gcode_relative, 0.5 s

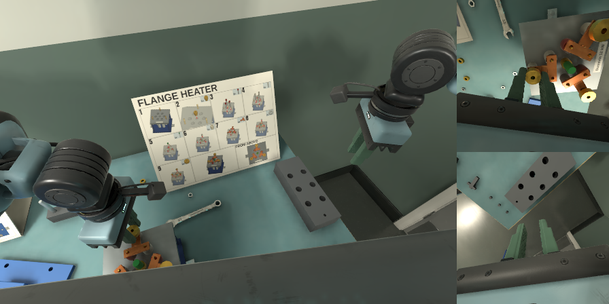R 379 -322 252, 0 -1 -100, 96 -29 0, 23. L 300 169 170, 0 0 -100, -99 13 0, 23. Base. Head -7 50. Camera 120 -10 614, 63 -8 -77, -12 -99 0

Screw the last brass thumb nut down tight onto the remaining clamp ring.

T2 G91 G1 X0.5 Y-0.2 Z-0.1 A-0.1 B0.0 C-40.2 S0.0
